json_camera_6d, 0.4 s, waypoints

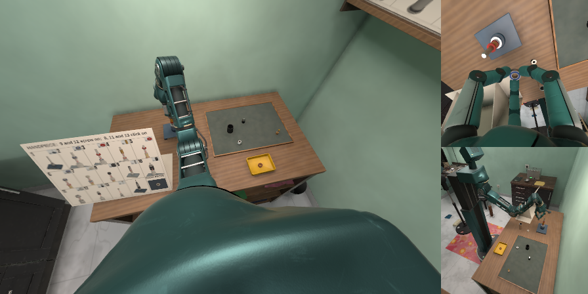R -206 -153 660, 0 52 85, 75 57 -34, 16, tips 0 -16 152, 15 9 152, -13 7 152. Base. Camera 1494, 0 -52 -86
{"arm": {"position": [-0.206, -0.153, 0.660], "rotation": [0.665, -0.637, 0.389, 0.747, 0.569, -0.344], "gripper": 0.016, "thumb": [0.000, -0.016, 0.152], "index": [0.015, 0.009, 0.152], "middle": [-0.013, 0.007, 0.152]}, "base": [0.000, 0.000, 0.000]}

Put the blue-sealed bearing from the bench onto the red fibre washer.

{"arm": {"position": [-0.250, -0.195, 0.671], "rotation": [0.617, -0.672, 0.409, 0.787, 0.531, -0.314], "gripper": 0.001, "thumb": [0.000, -0.004, 0.146], "index": [0.000, 0.000, 0.143], "middle": [0.002, -0.002, 0.143]}, "base": [0.000, 0.000, 0.000]}
